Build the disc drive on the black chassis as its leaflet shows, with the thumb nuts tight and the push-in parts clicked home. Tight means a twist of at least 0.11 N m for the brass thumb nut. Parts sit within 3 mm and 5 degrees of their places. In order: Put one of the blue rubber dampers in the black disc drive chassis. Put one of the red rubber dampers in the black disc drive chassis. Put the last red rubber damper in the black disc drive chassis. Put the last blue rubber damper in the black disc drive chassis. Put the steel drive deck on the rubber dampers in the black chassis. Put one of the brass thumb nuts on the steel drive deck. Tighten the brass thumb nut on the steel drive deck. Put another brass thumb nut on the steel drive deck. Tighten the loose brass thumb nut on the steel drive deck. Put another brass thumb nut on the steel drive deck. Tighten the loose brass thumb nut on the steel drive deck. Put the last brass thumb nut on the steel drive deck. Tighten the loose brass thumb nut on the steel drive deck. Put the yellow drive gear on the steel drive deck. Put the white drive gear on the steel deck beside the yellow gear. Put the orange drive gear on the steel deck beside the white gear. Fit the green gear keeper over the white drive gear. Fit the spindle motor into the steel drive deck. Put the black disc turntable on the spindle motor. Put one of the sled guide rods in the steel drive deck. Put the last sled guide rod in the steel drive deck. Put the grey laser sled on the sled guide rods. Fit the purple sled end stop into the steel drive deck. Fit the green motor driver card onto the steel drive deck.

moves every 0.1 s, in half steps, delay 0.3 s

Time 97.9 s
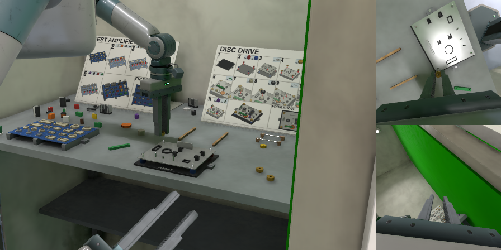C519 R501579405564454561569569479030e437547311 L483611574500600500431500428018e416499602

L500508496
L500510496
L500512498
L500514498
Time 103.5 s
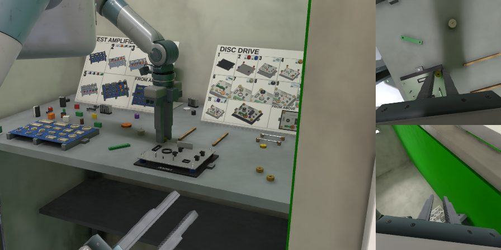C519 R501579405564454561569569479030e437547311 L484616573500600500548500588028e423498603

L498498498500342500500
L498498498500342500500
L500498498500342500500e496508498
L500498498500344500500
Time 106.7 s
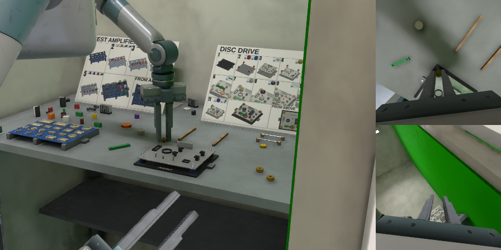C519 R501579405564454561569569479030e437547311 L484616573500600500598500521019e424496603

L500498500500656500500
L500498500500656498500
L500498500500650498500e512484503
L500498500500640498500
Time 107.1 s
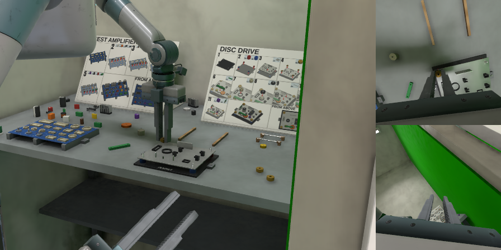C519 R501579405564454561569569479030e437547311 L484616573499600500573500432019e427494604

L500498500500604500500
L500498500500564500500
hold
hold
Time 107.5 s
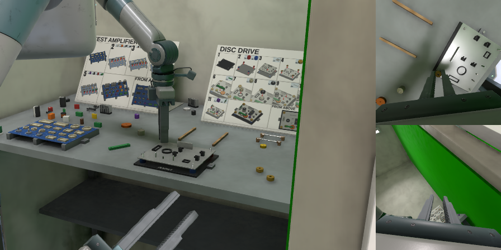C519 R501579405564454561569569479030e437547311 L484616573500600500506500400019e428492604

hold
hold
L500498500500462500515
L500498500500422500509
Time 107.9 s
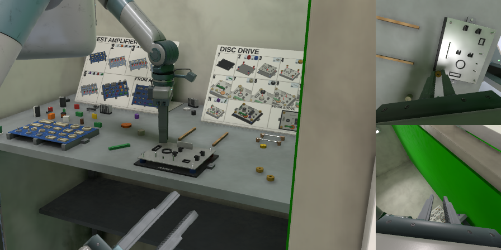C519 R501579405564454561569569479030e437547311 L484616573499600500493500400019e429492604

L498498498500382500500
L498498498502360500500
L498498498502350500500
L498498498502346500500e490508499
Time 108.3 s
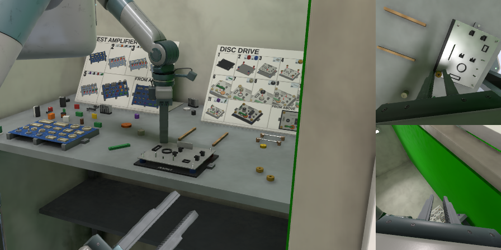C519 R501579405564454561569569479030e437547311 L484616574499600500515500401028e428492604

L498498498502344498500
L498498498500344498500
L500498498500344500500
L498498498500344500500
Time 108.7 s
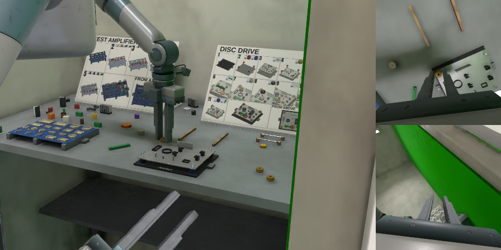C519 R501579405564454561569569479030e437547311 L484616574499600500582501442028e426494604

L498498498500342500500
L498498498500342500500e492510497
L498498498500342500500
L498498498500344500500
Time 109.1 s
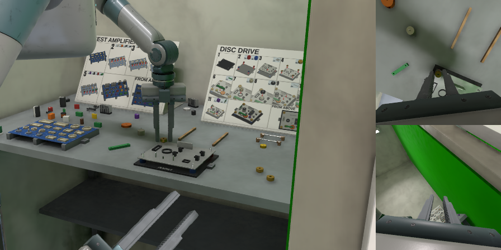C519 R501579405564454561569569479030e437547311 L484616573500600500594500533028e424497603

L500498498500344500500
L498498498500344500500e494508497
L500498498500344500500
L498498500500342500500
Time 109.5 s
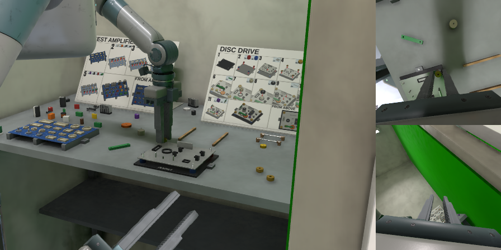C519 R501579405564454561569569479030e437547311 L484616573500600500537500593028e422498603

L498498498500342500500
L498498498500342500500
L500498498500344500500e496508498
L500498498500344500500
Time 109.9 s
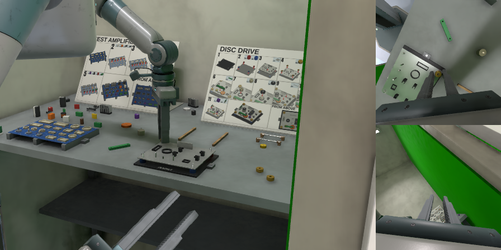C519 R501579405564454561569569479030e437547311 L484616573500600500454500589028e421500602

L498498498500344500500
L498496498500344500500
L498498498500344500500
L500498500500352500500e494508497
